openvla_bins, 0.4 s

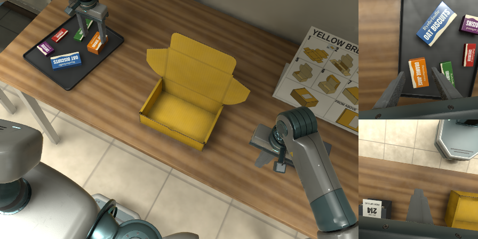R 238 127 951, -9 45 89, -90 -43 12, 0. L -331 -326 1259, -9 46 89, -92 -39 11, 68. Base. Camera 1861, 9 -44 -89

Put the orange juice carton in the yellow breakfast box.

128 128 128 128 128 128 0 125 140 149 128 128 128 135 128 128 128
